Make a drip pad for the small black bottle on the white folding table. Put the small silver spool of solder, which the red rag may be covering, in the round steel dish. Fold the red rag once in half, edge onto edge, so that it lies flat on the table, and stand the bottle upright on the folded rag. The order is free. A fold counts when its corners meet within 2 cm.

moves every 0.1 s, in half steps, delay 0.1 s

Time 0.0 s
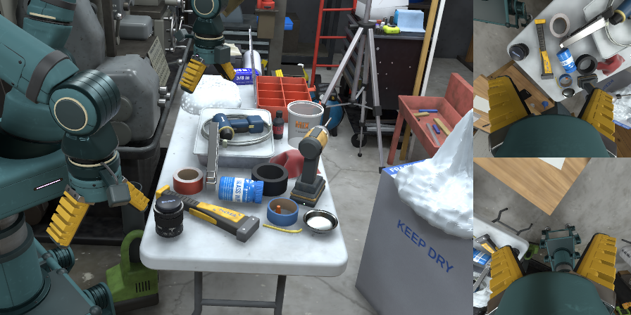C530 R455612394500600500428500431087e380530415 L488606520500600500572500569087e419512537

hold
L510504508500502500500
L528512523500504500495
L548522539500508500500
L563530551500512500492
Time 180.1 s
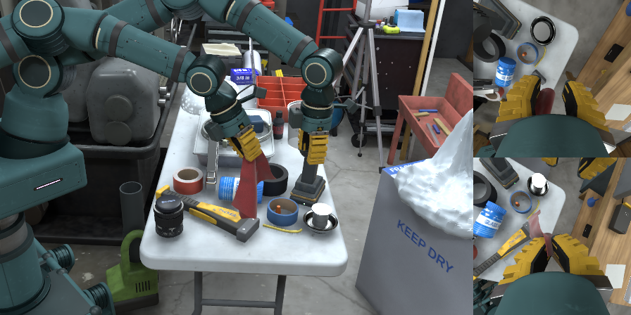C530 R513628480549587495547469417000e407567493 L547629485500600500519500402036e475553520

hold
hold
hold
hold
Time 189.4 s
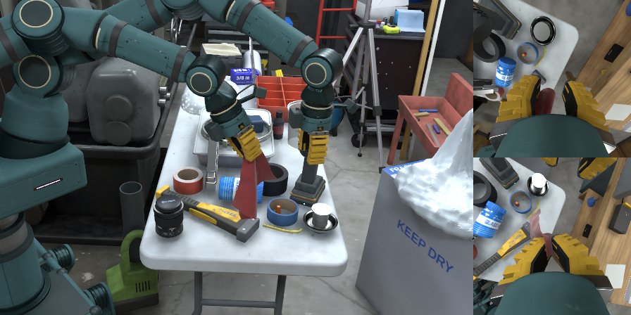C530 R513628480549587495547469417000e407567493 L547629485500600500519500402036e475553520

hold
hold
hold
hold
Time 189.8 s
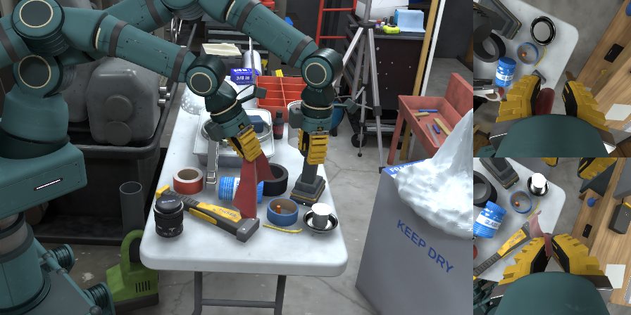C530 R513628480549587495547469417000e407567493 L547629485500600500519500402036e475553520

hold
hold
hold
hold
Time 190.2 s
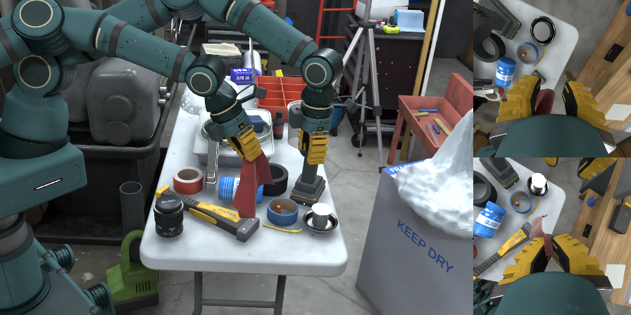C530 R513628480549587495547469417000e407567493 L547629485500600500519500402036e475553520

hold
hold
hold
hold
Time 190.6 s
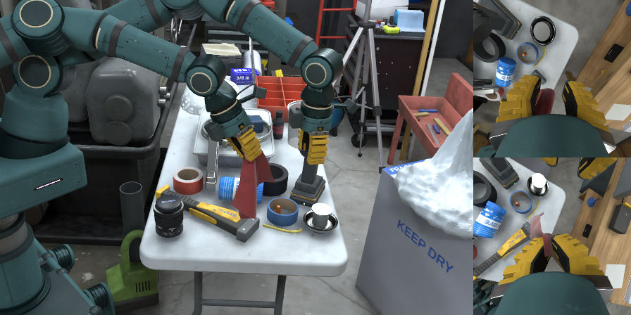C530 R513628480549587495547469417000e407567493 L547629485500600500519500402036e475553520

hold
hold
hold
hold
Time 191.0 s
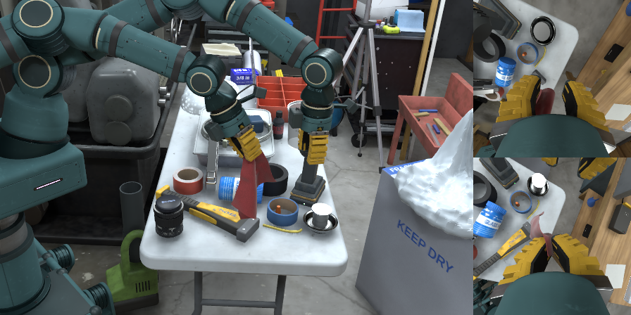C530 R513628480549587495547469417000e407567493 L547629485500600500519500402036e475553520

hold
hold
hold
hold
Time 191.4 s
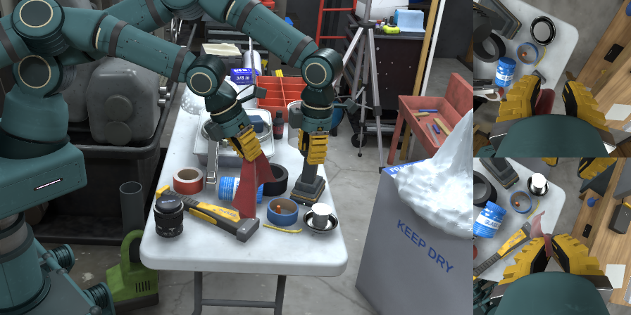C530 R513628480549587495547469417000e407567493 L547629485500600500519500402036e475553520

hold
hold
hold
hold
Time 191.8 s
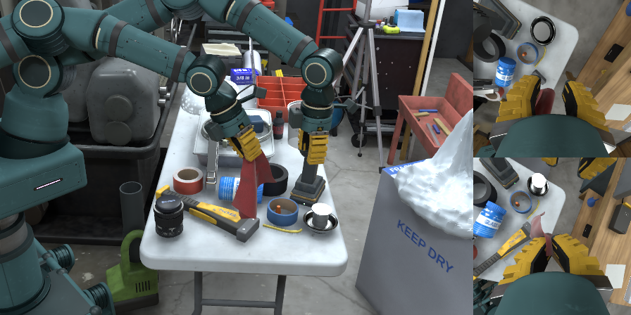C530 R513628480549587495547469417000e407567493 L547629485500600500519500402036e475553520

hold
hold
hold
R497498499500494500500 L493500500502500508500
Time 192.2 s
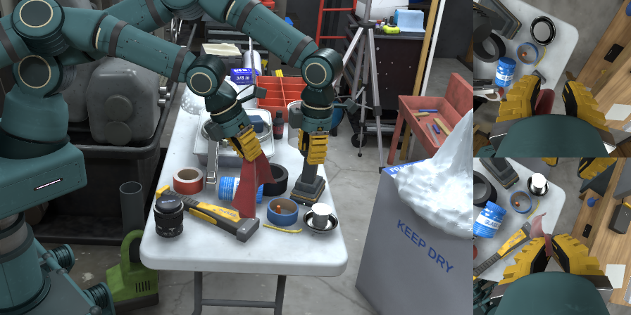C530 R513628480549587495547469417000e407567493 L547629485500600500519500402036e475553520

R494496497500486500500 L484502500502502515500
R491494493499480498500 L475502501504504523500
R490494492499476498500 L469502502506506529500
R489494493499474498500 L466504501508506533500
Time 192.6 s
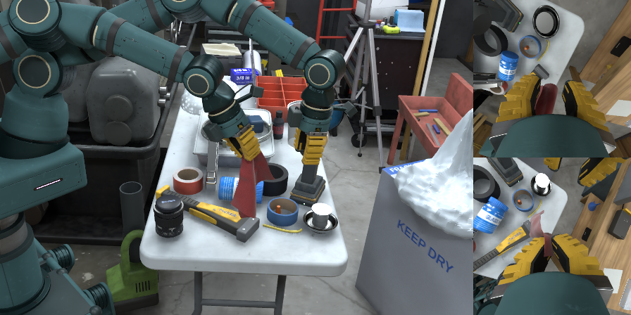C530 R511627479550587501556468424000e406562490 L543629485487599503517505402036e477557519

R488494491499472498500 L466504501508506533500
R488492491499472498500 L463506501506506534500
R488492491499472498500 L464504502508504533500
R488492491497474499500 L464504502509504534500
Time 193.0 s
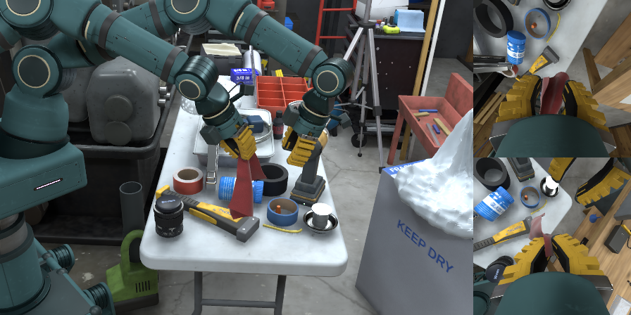C530 R509625477550586510570466437000e405555484 L535630486463592509510513401036e480562515

R489494490498476501500 L465504500507506535497
R492496495500482500500 L465504500506506534507
R495498496500488500500 L466506501507506531500
R497498499500494500500 L467508503505504525500
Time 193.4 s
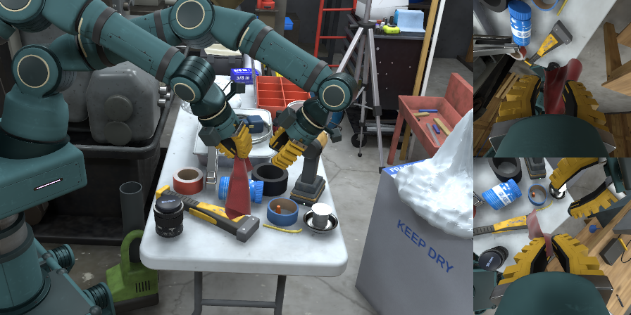C530 R507624476548586517579466450000e405552479 L527631486442580516502520402036e482569512

L470512504503502517500
L471516506503500510500
L473518505502500503500
L485512502
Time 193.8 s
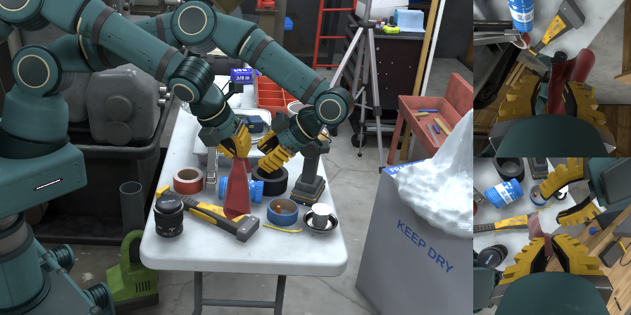C530 R506624476548586518580466451000e405551479 L521634487433572519498523403035e482569513

hold
L500500500
hold
hold
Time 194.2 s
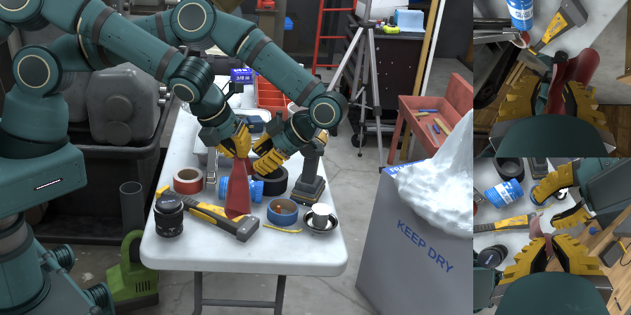C530 R506624476548586518580466451000e405551479 L519635487434572519498523403035e482568514

hold
hold
hold
hold
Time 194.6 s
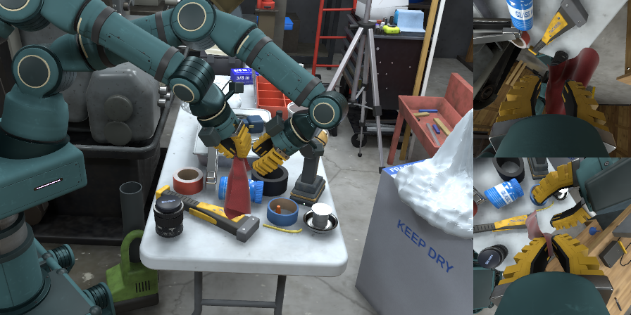C530 R506624476548586518580466451000e405551479 L519635487434572519498523403035e482568514

hold
hold
hold
hold
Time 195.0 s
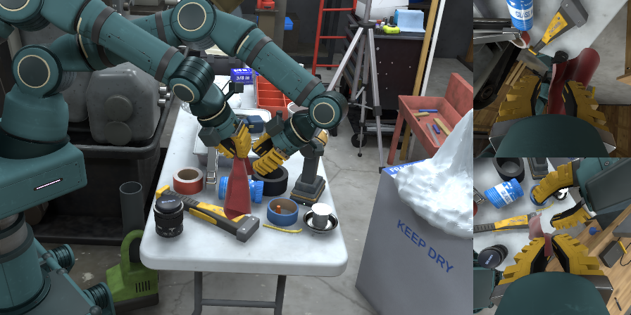C530 R506624476548586518580466451000e405551479 L519635487434572519498523403035e482568514

hold
hold
hold
hold
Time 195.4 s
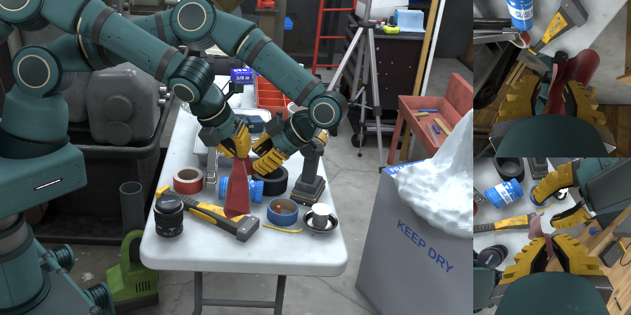C530 R506624476548586518580466451000e405551479 L519635487434572519498523403035e482568514

hold
hold
hold
hold
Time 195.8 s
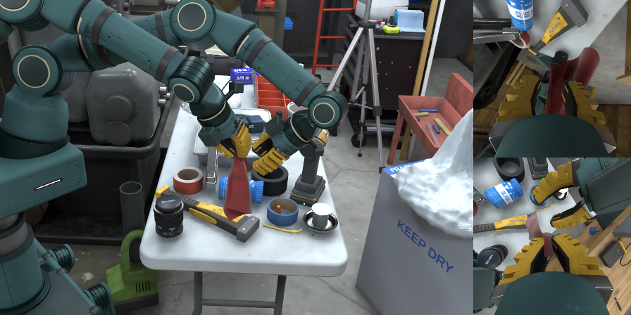C530 R506624476548586518580466451000e405551479 L519635487434572519498523403035e482568514

hold
hold
hold
hold
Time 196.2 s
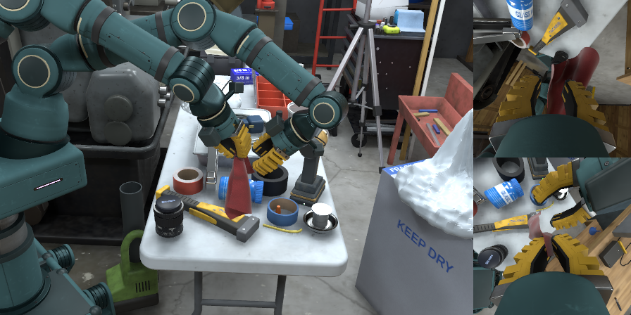C530 R506624476548586518580466451000e405551479 L519635487434572519498523403035e482568514

hold
hold
hold
hold
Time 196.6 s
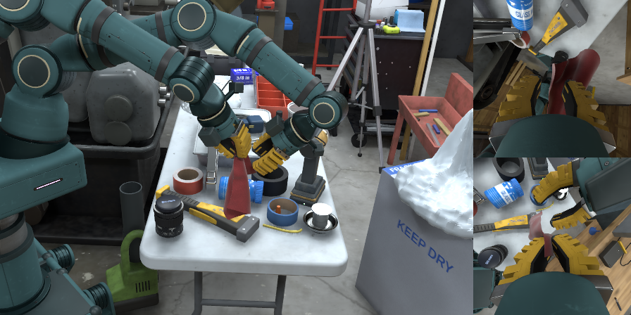C530 R506624476548586518580466451000e405551479 L519635487434572519498523403035e482568514

hold
hold
hold
hold
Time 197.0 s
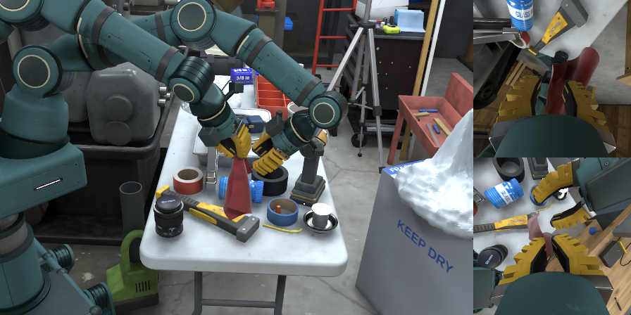C530 R506624476548586518580466451000e405551479 L519635487434572519498523403035e482568514

hold
hold
hold
hold
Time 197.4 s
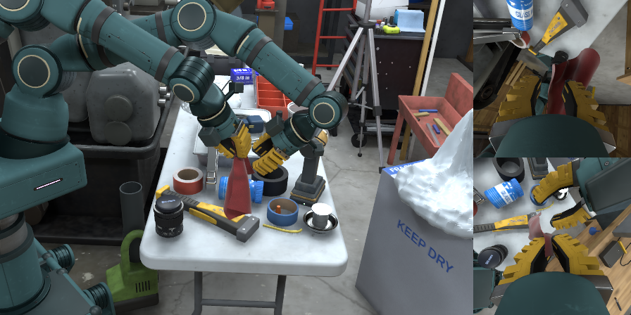C530 R506624476548586518580466451000e405551479 L519635487434572519498523403035e482568514

hold
hold
hold
hold
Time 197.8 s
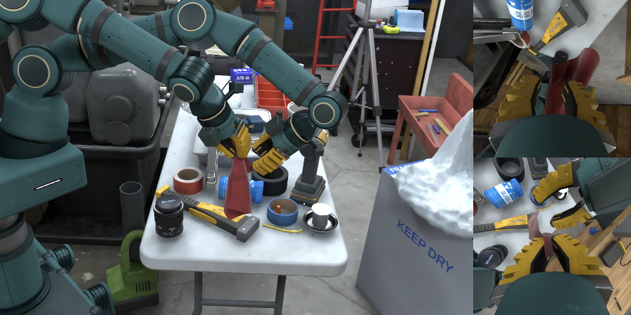C530 R506624476548586518580466451000e405551479 L519635487434572519498523403035e482568514

hold
hold
hold
hold
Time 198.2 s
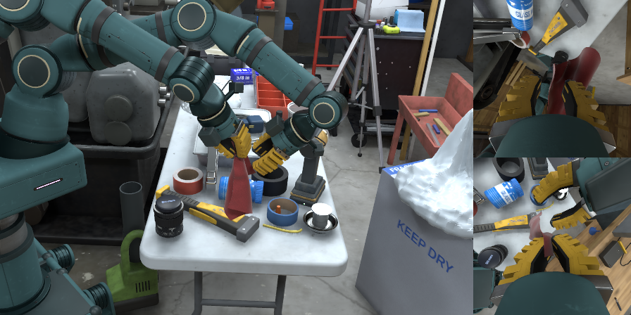C530 R506624476548586518580466451000e405551479 L519635487434572519498523403035e482568514

hold
hold
hold
hold
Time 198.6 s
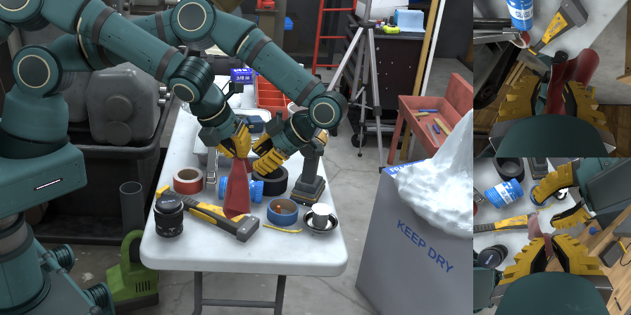C530 R506624476548586518580466451000e405551479 L519635487434572519498523403035e482568514

hold
hold
hold
hold
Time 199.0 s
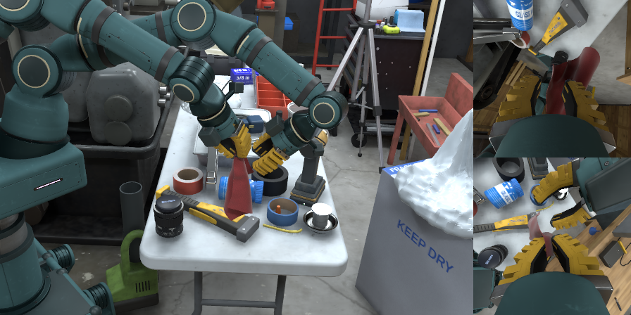C530 R506624476548586518580466451000e405551479 L519635487434572519498523403035e482568514

hold
hold
hold
hold
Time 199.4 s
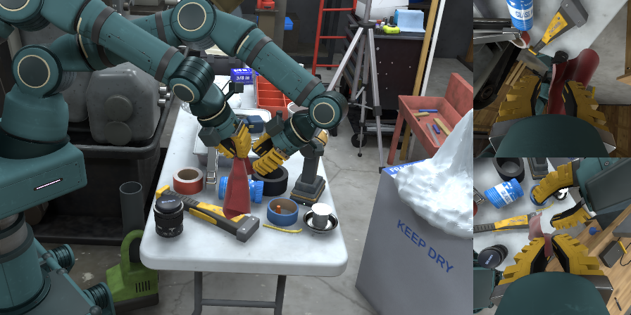C530 R506624476548586518580466451000e405551479 L519635487434572519498523403035e482568514

hold
hold
hold
hold
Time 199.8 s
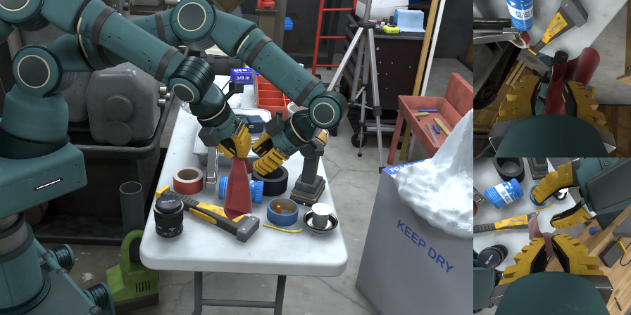C530 R506624476548586518580466451000e405551479 L519635487434572519498523403035e482568514

hold
hold
hold
hold
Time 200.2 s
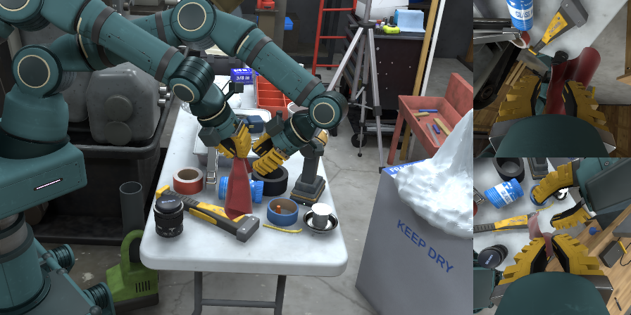C530 R506624476548586518580466451000e405551479 L519635487434572519498523403035e482568514

hold
hold
L489510504499500503500
L476520507500498507500
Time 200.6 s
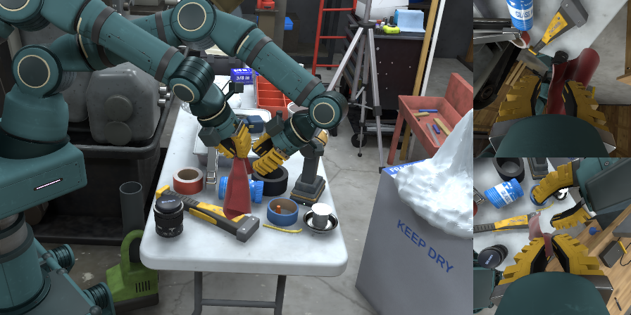C530 R506624476548586518580466451000e405551479 L519635487433572519498523403035e482568514

L473524509500498507500
L475524508501498506500
L475524505
L480520505500500500506
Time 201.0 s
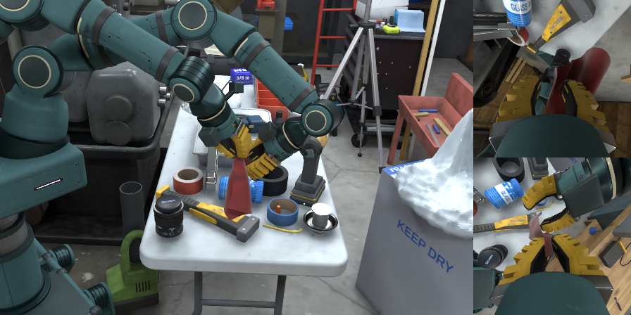C530 R506624476548586518580466451000e405551479 L513641489430569518498523403035e482568517

L482518506
L482516506
hold
hold
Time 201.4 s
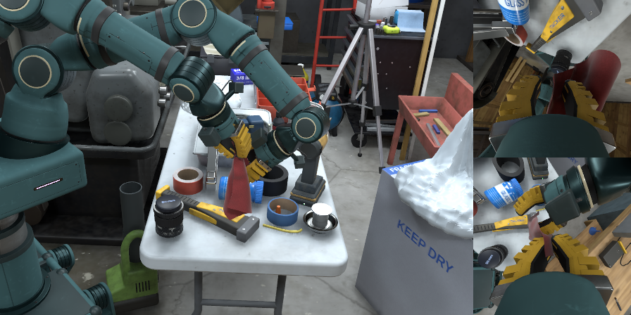C530 R506624476548586518580466451000e405551479 L509645490430569518498523403033e482567518

L500500500
L500500500500500500490
L500500500500500500483
hold
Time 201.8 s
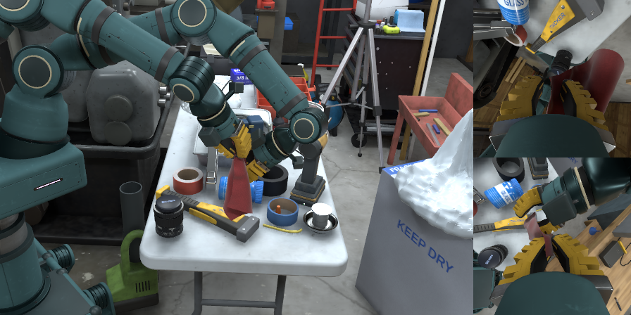C530 R506624476548586518580466451000e405551479 L509645490430569518498523403020e482567518

hold
L500500500500500500483
hold
hold
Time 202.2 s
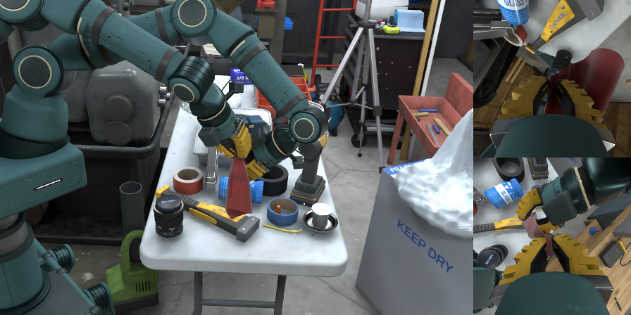C530 R506624476548586518580466451000e405551479 L509645490430569518498523403001e482567518

hold
hold
hold
hold
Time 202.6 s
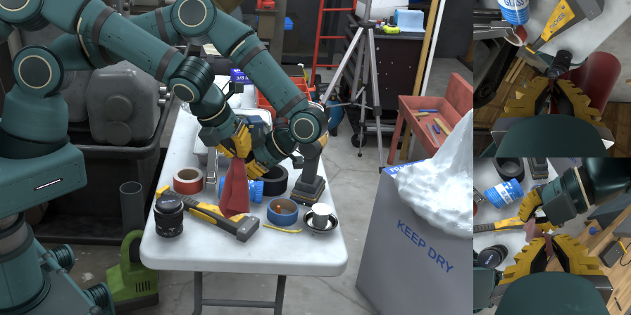C530 R506624476548586518580466451000e405551479 L509645490430569518498523403000e482567518

hold
hold
hold
hold
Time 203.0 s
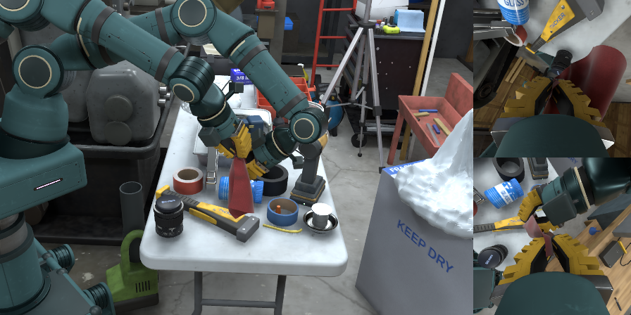C530 R506624476548586518580466451000e405551479 L509645490430569518498523403000e482567518

hold
hold
hold
hold
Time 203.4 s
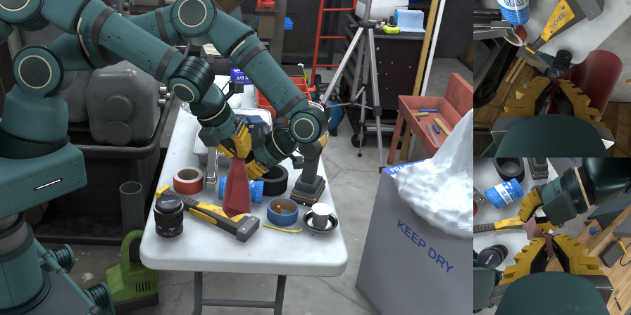C530 R506624476548586518580466451000e405551479 L509645490430569518498523403000e482567518

hold
hold
hold
hold
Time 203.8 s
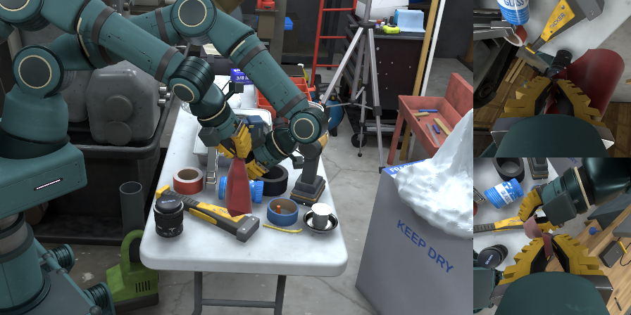C530 R506624476548586518580466451000e405551479 L509645490430569518498523403000e482567518

hold
hold
hold
hold
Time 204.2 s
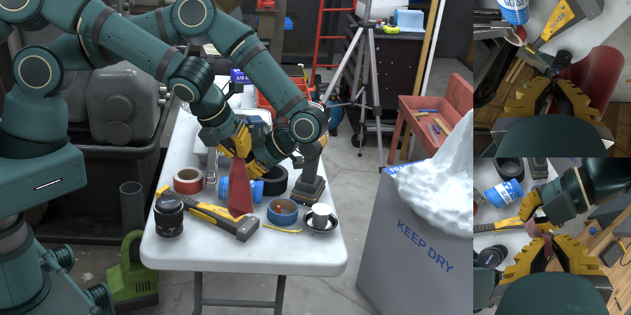C530 R506624476548586518580466451000e405551479 L509645490430569518498523403000e482567518

hold
hold
hold
hold
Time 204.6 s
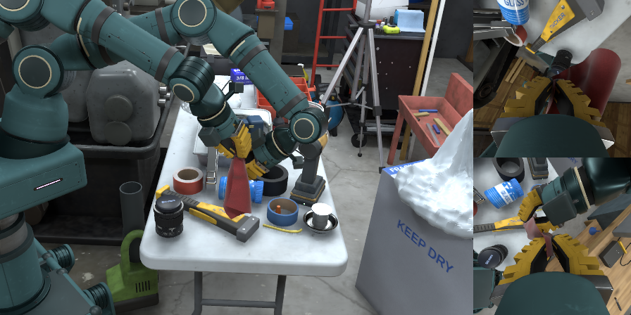C530 R506624476548586518580466451000e405551479 L509645490430569518498523403000e482567518

hold
hold
hold
hold
